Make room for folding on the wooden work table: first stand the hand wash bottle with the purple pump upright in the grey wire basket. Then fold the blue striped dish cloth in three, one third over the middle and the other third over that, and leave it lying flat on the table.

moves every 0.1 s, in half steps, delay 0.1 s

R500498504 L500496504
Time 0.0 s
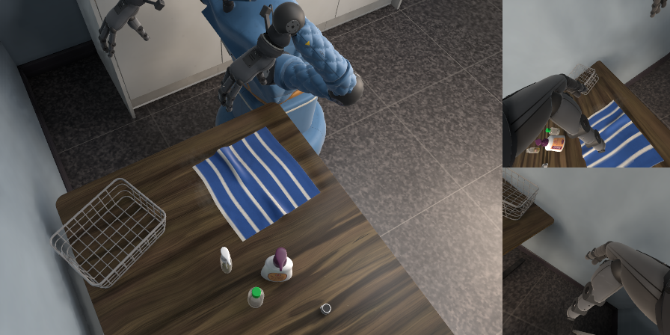C560 R415730494500600500413500451096t517487622i529606624m506607625r482607621e410722568 L501710433500600500587500549096t517513622i529394623m506393625r482393621e572721445

R502492504 L502492504
R504480504e506490500 L504482506e504484504
R506466506498500502500e512478501 L506470506498500502500e511468509
R506456506e516470501 L509456507e513454513
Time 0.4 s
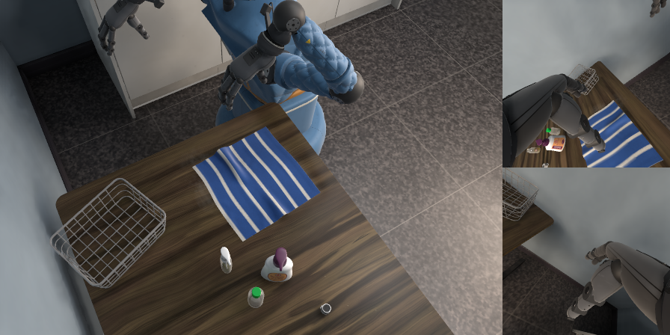C560 R416726494499600500413499451096t517487622i529606624m506607625r482607621e412719568 L502706433499600500587501549096t517513622i529394623m506393625r482393621e574717447

R504450504e520468499 L504448506e509444515
R502448504e522468497 L500448502e507440516
R500450504e520470497 L500452502e507444512
R500456504e518470499 L502454504e507448510
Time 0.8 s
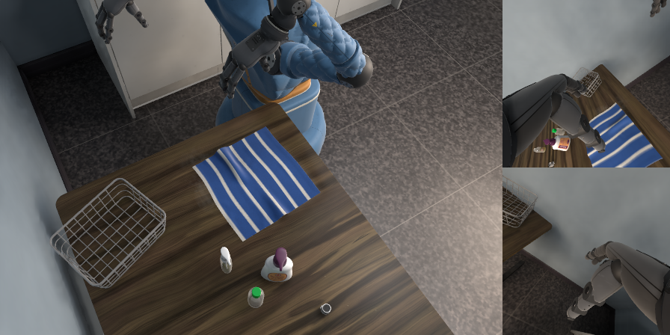C560 R416716494499600500413499451096t517487622i529606624m506607625r482607621e415713568 L503697434499600499587501549096t517513622i529394623m506393625r482393621e576708450

R502458502e518470499 L502456504e507450510
R500460502e516472499 L500460502e507452508
R500456504e518470499 L500456502e505450508
R500458504e518470499 L500458504e505450508
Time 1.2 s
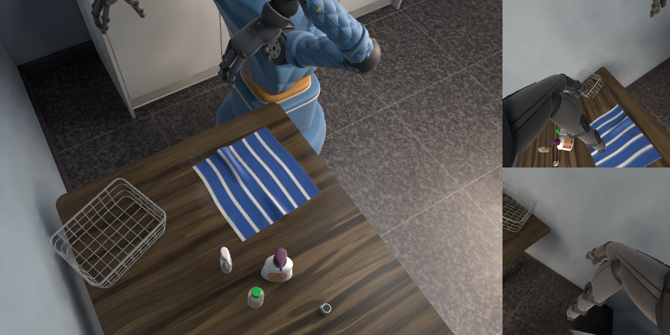C560 R416706494499600500413499451096t517487622i529606623m506607625r482607621e421704568 L503687434499600500587501549096t517513622i529394623m506393625r482393621e578694453

R500460502e518470499 L500458504e507452508
R500460502e520470499 L500458502e505450508
R500458502e520470497 L498458500e503450508
R498460502e520472497 L498460502e502452506
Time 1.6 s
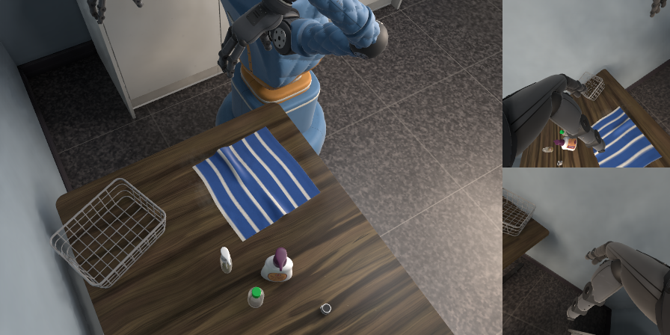C560 R416698494499600500413499451096t517487622i529606623m506607625r482607621e425697568 L503678434499600500587501549096t517513622i529394623m506393625r482393621e580683455

R498462502e520472497 L498460502e500452506
R498464502500500500500e520474495 L498462502500500500500e500454504
R498472502e516480495 L496470500e502458500
R498486500e512492493 L496482500e502470498
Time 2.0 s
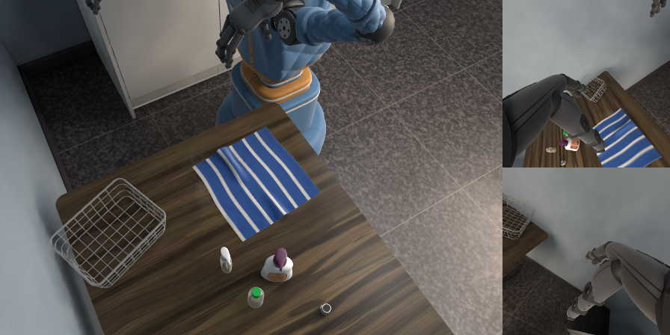C560 R415691494499600500413499451096t517487622i529606623m506607625r482607621e428692567 L502671433500600500587501549096t517513622i529394623m506393625r482393621e580675456

R498496500500500500500e507504489 L498494500500500500500
hold
hold
hold
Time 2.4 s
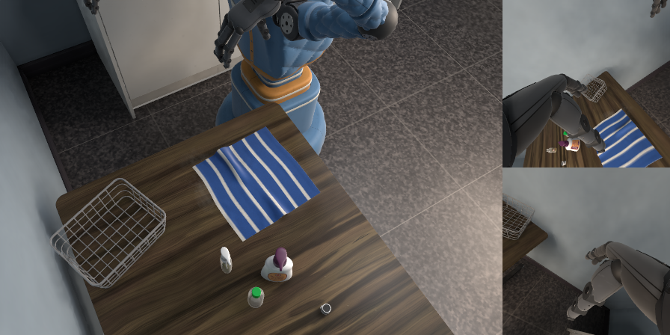C560 R415691493500600500413500451096t517487622i529606623m506607625r482607621e429692566 L501671433500600500587500549096t517513622i529394623m506393625r482393621e581672456

hold
L511510487500494504500t500496501i500504501m500504500r500505500
L520528465503488508500m500505500
L530544444505482512500i500504501m500505500r500505500
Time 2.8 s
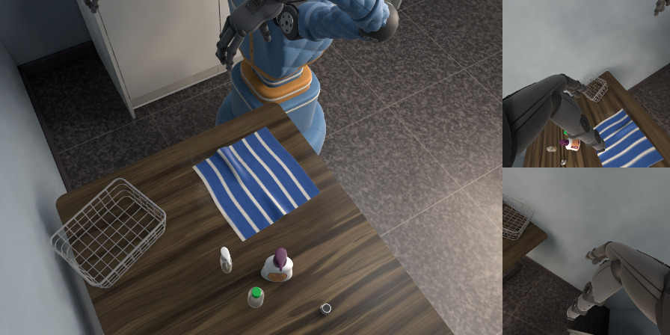C560 R415690494500600500413500451096t517487622i529606623m506607625r482607621e429691566 L503673429497600501585502553096t517510623i529397624m506396625r482397621e583676454

L536552431505478516500t500496501i500503500m500501500r500504500
L539556427505476518500t500491502i500504501m500501500
L539558427505476516500t500497500i500502500m500502500
L535556429505476514500t500495501i500502501
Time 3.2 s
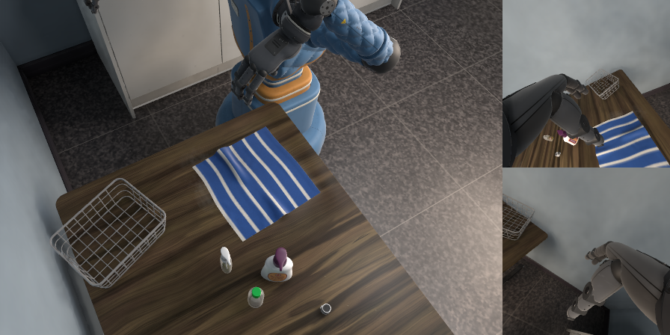C560 R415690493500600500413500451096t517487622i529606623m506607625r482607621e429691566 L510685415485599504575509565088t517504624i528401625m506398625r483401621e587691447

L532552434503478514500t500503499i500499500m500501500
L534552434503478514500i500500499m500501500
R500498504 L535556429505478516500i500500499m500501500e429620465
L537562427505476516500t500501500e476586496
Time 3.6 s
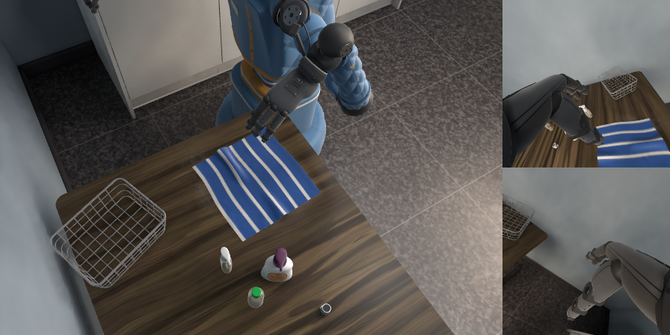C560 R415690493500600500413500451096t517487622i529606623m506607625r482607621e429691566 L516697399472596504562515577088t517505624i528402625m506400625r483401621e576719435

L547564425505474514500e492572507
L543564425505474514500e495562508
L539560425505474516500e495554510
L539560425505476516500
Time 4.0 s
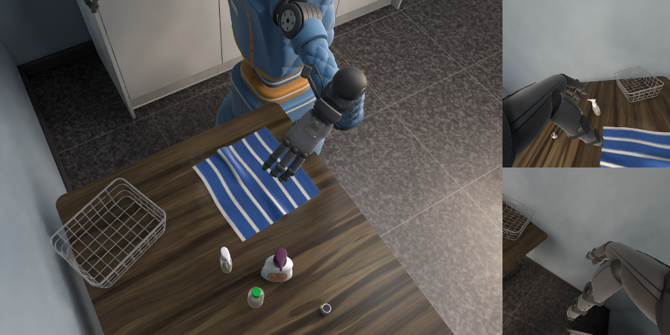C560 R415690494500600500413500451096t517487622i529606623m506607625r482607621e429691566 L524711382460592502544517588088t517506624i528402624m506400625r483401621e572736435

L541558425505476516500
L539560425505474516500
L539560425503474516500
L539560425503474516500
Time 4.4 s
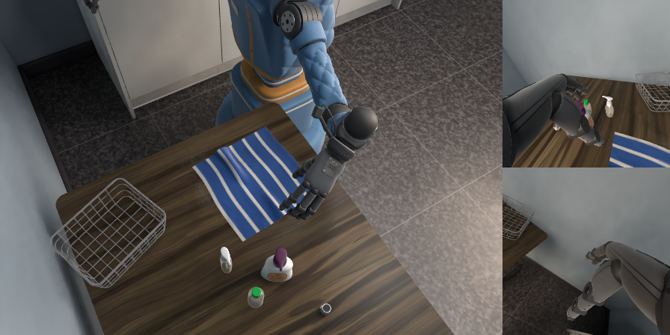C560 R415690494500600500413500451096t517487622i529606623m506607625r482607621e429691566 L533726363448585497522517596088t517505624i528401624m506400625r483401621e569748438

L539558425505476516500
L537558427505476516500
L535556429503476516500
L530546442501478514500
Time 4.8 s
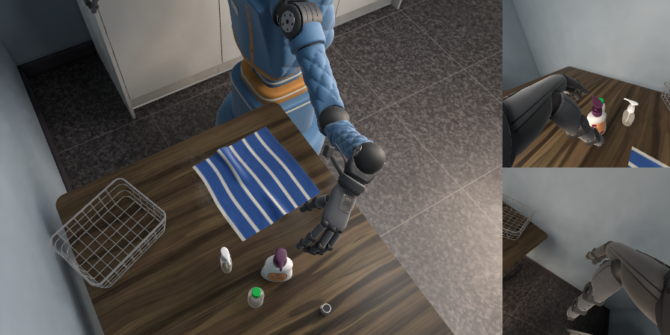C560 R415690494500600500413500451096t517487622i529606623m506607625r482607621e429691566 L540740346439578491503514599088t517505624i528401624m506401625r483401621e567750438

L523532458501484510500
L513514479500490506500
L506500494
hold
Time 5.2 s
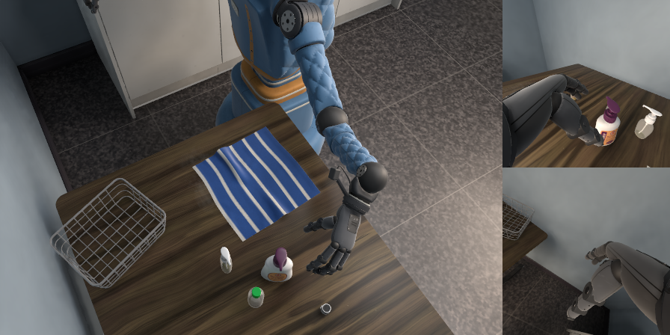C560 R415690494500600500413500451096t517487622i529606623m506607625r482607621e429691566 L543745340435575487495513599088t517505624i528401624m506401625r483401621e567749438

hold
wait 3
L502492506
hold
L500494506
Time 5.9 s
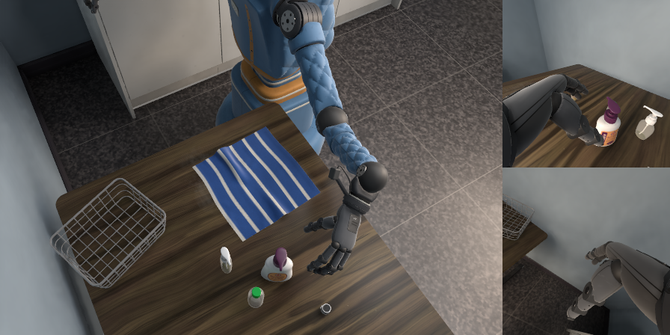C560 R415690494500600500413500451096t517487622i529606623m506607625r482607621e429691566 L543744340436575486495514599088t517505624i528401624m506401625r483401621e567749438

hold
hold
L484518499500502500500
L464542496500504500500
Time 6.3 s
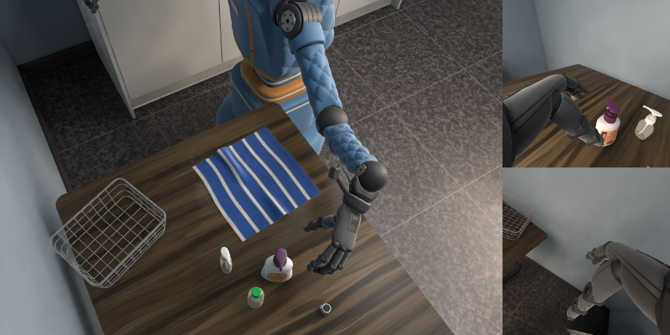C560 R415690494500600500413500451096t517487622i529606623m506607625r482607621e429691566 L543744340436575486495514599088t517505624i528401624m506401625r483401621e567750438

L452556495500504500500
L452556495
L458548497500502500500
L464540498
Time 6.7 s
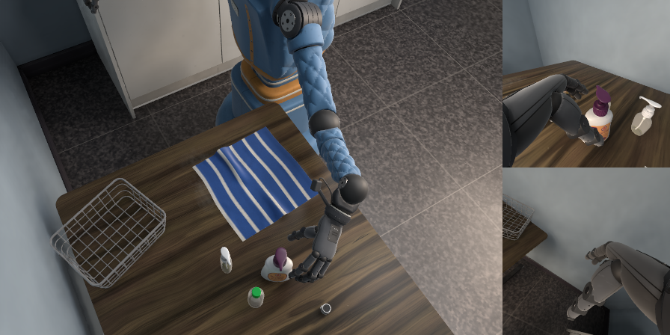C560 R415690494500600500413500451096t517487622i529606623m506607625r482607621e429691566 L532758338436576488498513599088t517505624i528401624m506401625r483401621e561756439

L470534498
L472530498
L482516499
hold
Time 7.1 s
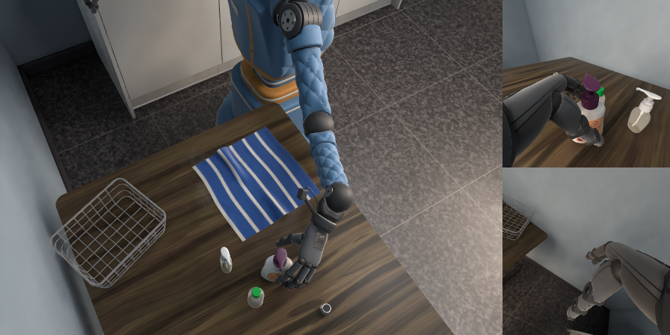C560 R415690494500600500413500451096t517487622i529606623m506607625r482607621e429691566 L526765337436576489498513599088t517505624i528401624m506401625r483401621e558758440

hold
hold
Lt500495500i499506500m500505500r500505500
hold
Li499506500m500505500r500505500
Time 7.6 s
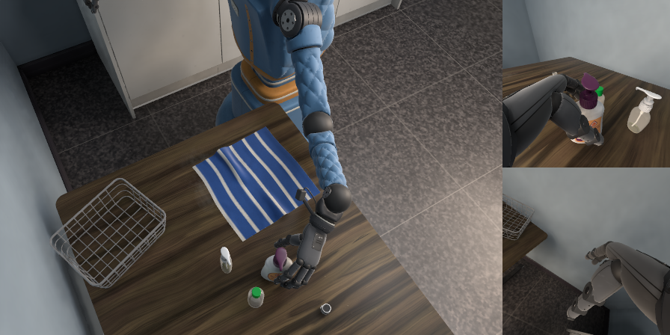C560 R415690494500600500413500451096t517487622i529606623m506607625r482607621e429691566 L526765337435576488498513599080t517502624i528406624m506404625r483405621e558758440

Lt500496500i499506500m500505500r500505500
Lt500496500i499506500m500505500r500505500
Lt500496500i499506500m500505500r500505500
Lt500496500i499506500m500505500r500505500
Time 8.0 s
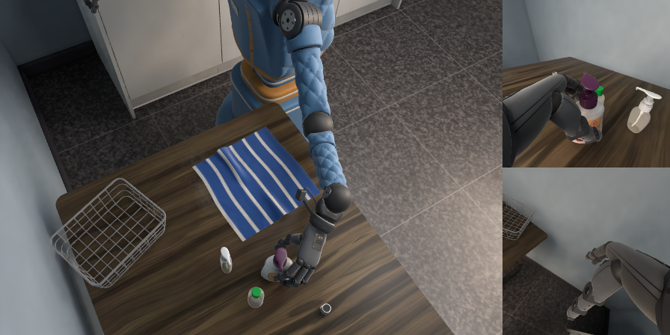C560 R415690494500600500413500451096t517487622i529606623m506607625r482607621e429691566 L526765337435576489498513599071t517498624i527412624m506409624r484410621e558758440

Lt500496500i499506500m500505500r500505500
Lt500496500i499505500m500505500r500505500
Lt500496500i500505500m500505500r500505500
Lt499496500i500505500m500505500r500505500
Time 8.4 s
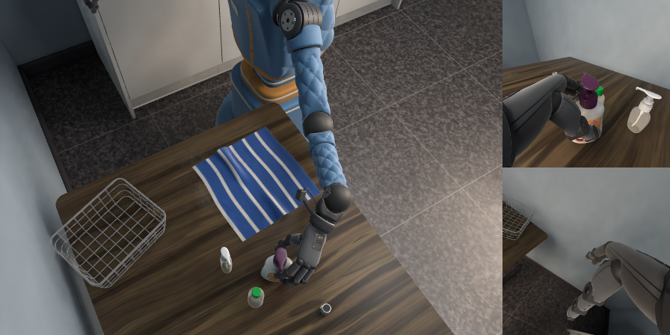C560 R415690494500600500413500451096t517487622i529606623m506607625r482607621e429691566 L526765337435576489498513599060t517493624i527419624m506415625r484416621e558758440

Lt499496500i500505500m500505500r500505500
Lt500496500i500505500m500505500r500505500
Lt500496500i500499500m500505500r500505500
Lt500496500m500505500r500505500
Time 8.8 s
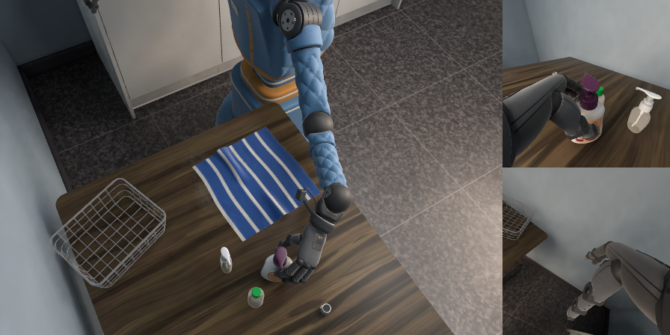C560 R415690494500600500413500451096t517487622i529606623m506607625r482607621e429691566 L526765337435576488498513599049t517488624i526424625m506422625r485422621e558758440

Lt500496500m500505500r500505500
Lt500495500m500501500r500505500
Lt500495500m500499500r500505500
Lt500495500r500505500
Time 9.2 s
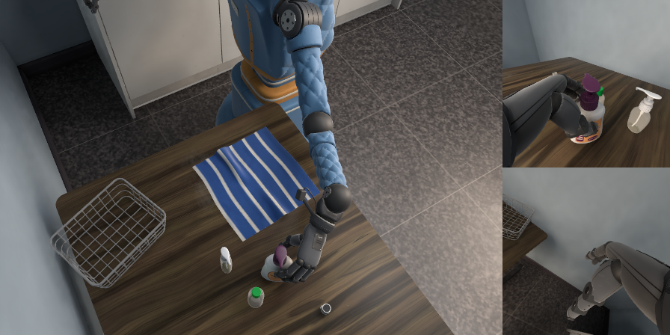C560 R415690494500600500413500451096t517487622i529606623m506607625r482607621e429691566 L526765337435576488498513599045t517484624i526422625m506425625r485428621e558758440

Lt500495500r500505500
Lt500499500m500501500r500499500
Lt501490498i500506499m500504499
Lt501480495i499511498m500507498
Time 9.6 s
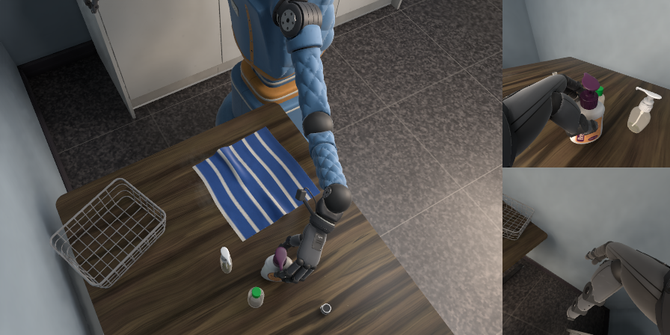C560 R415690494500600500413500451096t517487622i529606623m506607625r482607621e429691566 L526765337436576489498513599042t517481624i526422624m506423625r485429621e558758440

Lt502474493i499514498m500508498
Lm500509498r500502499
L502478504t503475494i499515498m500511498r500505499
L502450504t502483496i499511498m500509498r500503499
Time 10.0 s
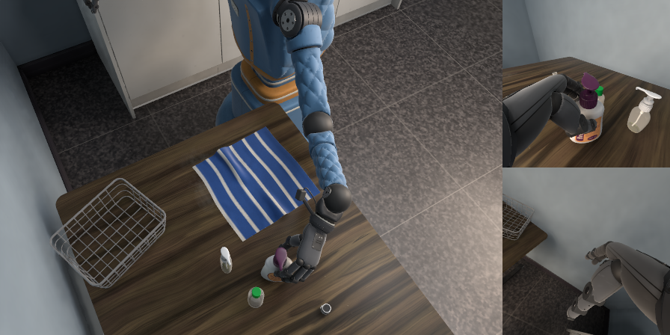C560 R415690494500600500413500451096t517487622i529606623m506607625r482607621e429691566 L526765337436576489498513599039t516478623i526423624m506424625r485429621e558758440

L502420504t502482496m500508498
L502402504t503478495i499512498m500508498r500502500
L500396504t503475494i499513498m500509498
L498396504t503474493
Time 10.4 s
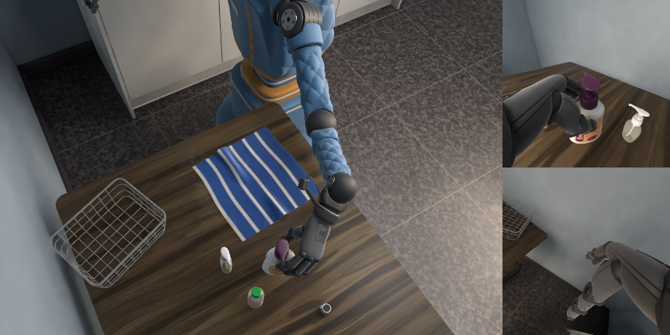C560 R415690494499600500413500451096t517487622i529606623m506607625r482607621e429691566 L526746337436576489498513599039t516479624i526424624m506424625r485430621e559749436

L485404509r500503499
L461416515i499514497r500504499
L433440522
L414468528498498500500
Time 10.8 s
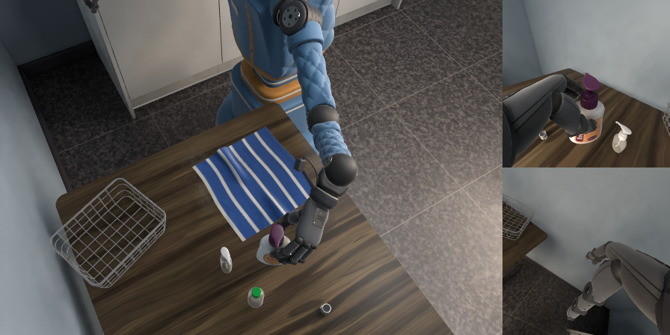C560 R415690494499600500413500451096t517487622i529606623m506607625r482607621e429691566 L519730339436576488498513599039t516479624i526424625m506424625r485430621e558741433

L400490533
L398496533500498502500
L400496533500498502500
L400496533
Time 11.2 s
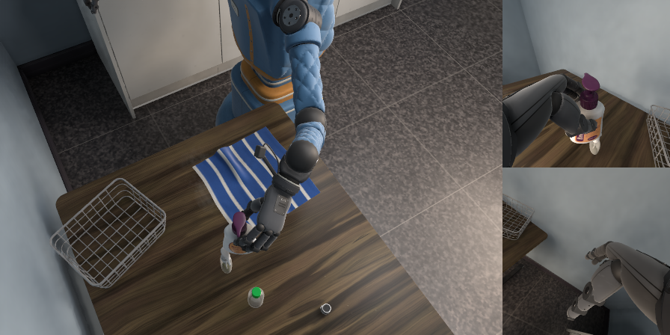C560 R415690493500600500413500451096t517487622i529606623m506607625r482607621e429691566 L498728345436576487496513599038t516479624i526424624m506425625r485430621e550744433

L400498531498498502500
L400498531
L400498533500498500500
L400496533500498500500
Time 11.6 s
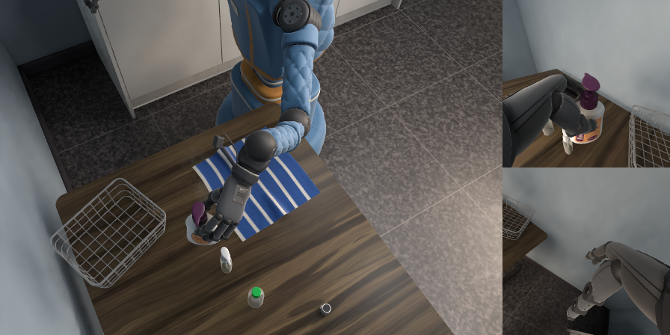C560 R415690494500600500413500451096t517487622i529606623m506607625r482607621e429691566 L475729351436575486494514599038t516479624i526424624m506425625r485430621e539747434

L400496531
L400498531500498502500
L400498533
L400498533498498500500
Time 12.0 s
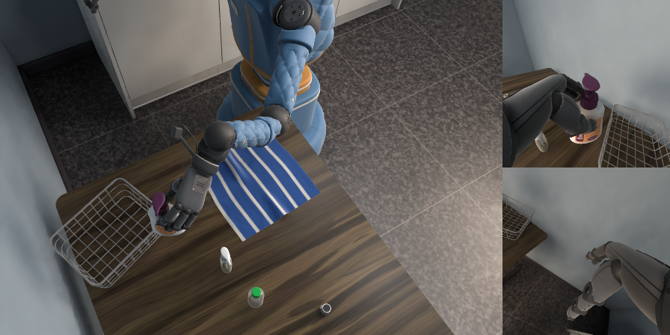C560 R415690494500600500413500451096t517487622i529606623m506607625r482607621e429691566 L453730358436575485493513599038t516479624i526424624m506425625r485430621e525746436

L400496533498498500500
L400496533500498500500
L402500531500496500500t504474493r500502500
L408508530
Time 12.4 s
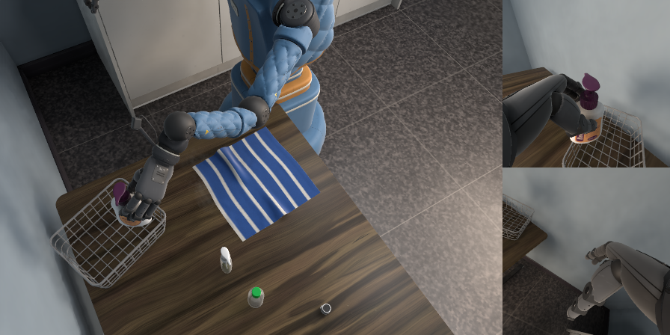C560 R415690494500600500413500451096t517487622i529606623m506607625r482607621e429691566 L430730364436576484491513599038t516479624i526425624m506425625r485430621e509741441

L429524525
L463542515
L488542507
L500520504
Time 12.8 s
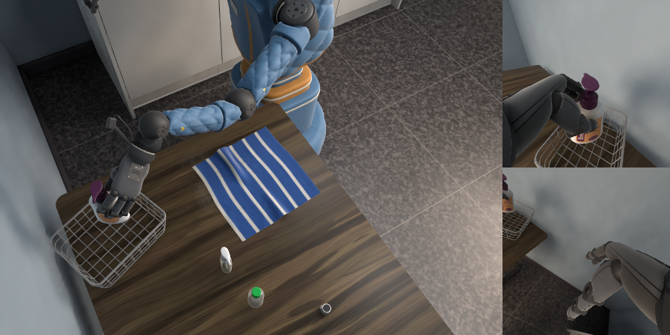C560 R415690493500600500413500451096t517487622i529606623m506607625r482607621e429691566 L417739367437576484490513599038t517479624i526424624m506425625r485430621e500741446

hold
hold
hold
hold
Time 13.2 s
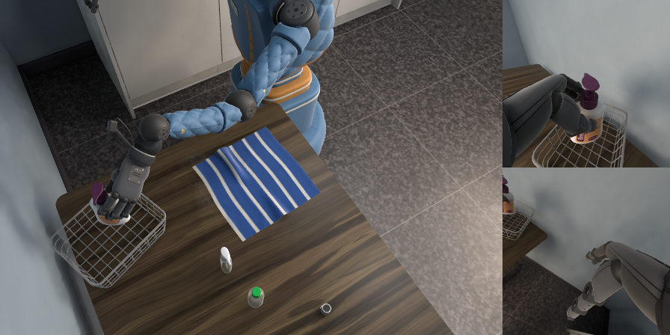C560 R415690494500600500413500451096t517487622i529606623m506607625r482607621e429691566 L417739368436575483490513599038t517479624i526424624m506425625r485430621e500741446

hold
hold
L504494502
hold
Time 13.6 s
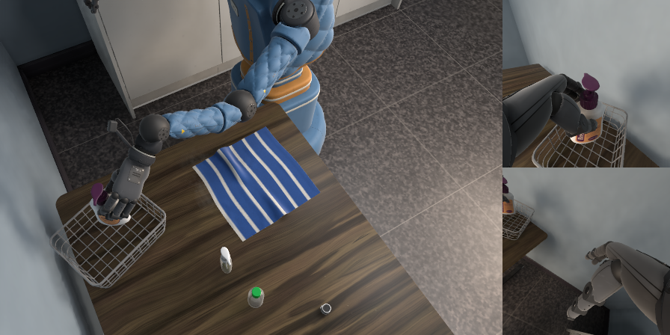C560 R415690494500600500413500451096t517487622i529606623m506607625r482607621e429691566 L417739368437576484490513599038t517479624i526424624m506425625r485430621e500741446

hold
hold
L502522506
L502550506
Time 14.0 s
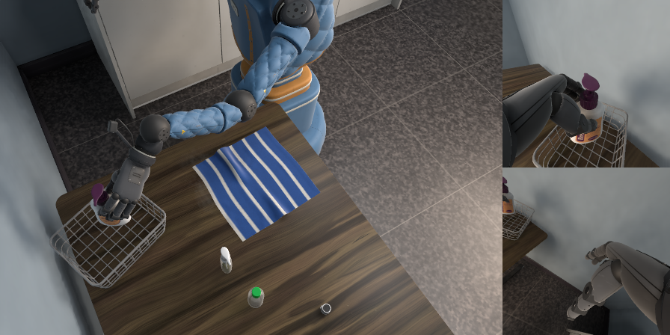C560 R415690494500600500413500451096t517487622i529606623m506607625r482607621e429691566 L417740367436575483490513599038t517479624i526424624m506425625r485430621e501741446

L502568502
L502568502
L502560504
L502548506e506518504
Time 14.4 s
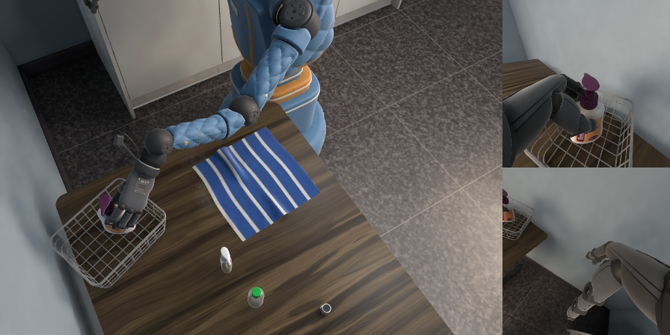C560 R415690494500600500413500451096t517487622i529606623m506607625r482607621e429691566 L418755367437576484490513599038t517479624i526424624m506425625r485430621e503749447

L502532504e504510502
L502520504e500506502
L502514504
L502512504
